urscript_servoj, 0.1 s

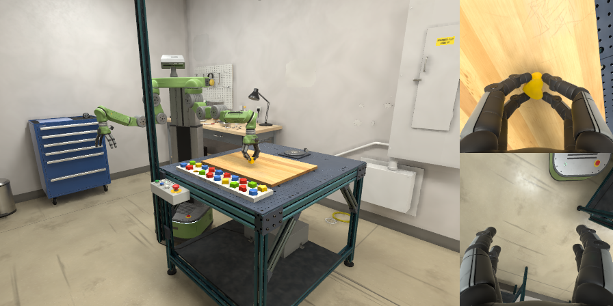R joints 24 -20 96 39 115 154 1, 451 -363 90, 0 0 -100, 0 100 0, 126, tips 18 -74 147, 18 74 147, -18 74 147, -18 -74 147. L joints 61 59 25 10 38 -111 107, 399 752 79, 5 4 -100, 66 -75 0, 14, tips 18 15 146, 18 -15 146, -18 -17 146, -18 17 146. Torso joints 643. Base. Camera 1911 1185 523, -90 -34 -25, -35 94 -1
servoj([0.4263, -0.3531, 1.6741, 0.6864, 2.0060, 2.6852, 0.0087]) # right
rq_move(0) # right
set_thumb([0.018, -0.074, 0.147]) # right
set_index([0.018, 0.074, 0.147]) # right
set_middle([-0.018, 0.074, 0.147]) # right
set_ring([-0.018, -0.074, 0.147]) # right
servoj([1.0591, 1.0381, 0.4327, 0.1820, 0.6553, -1.9437, 1.8672]) # left
rq_move(226) # left
set_thumb([0.018, 0.015, 0.146]) # left
set_index([0.018, -0.015, 0.146]) # left
set_middle([-0.018, -0.017, 0.146]) # left
set_ring([-0.018, 0.017, 0.146]) # left
set_torso([0.643])
set_base([0.000, 0.000, 0.0000])

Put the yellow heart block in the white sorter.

servoj([0.4265, -0.3519, 1.6733, 0.6857, 2.0063, 2.6851, 0.0087]) # right
servoj([1.0303, 0.9669, 0.5701, 0.1709, 0.7091, -2.0342, 1.7679]) # left
rq_move(255) # left
set_thumb([0.018, 0.012, 0.145]) # left
set_index([0.018, -0.010, 0.144]) # left
set_middle([-0.018, -0.012, 0.145]) # left
set_ring([-0.018, 0.011, 0.145]) # left
set_base([0.000, 0.000, -0.0001])
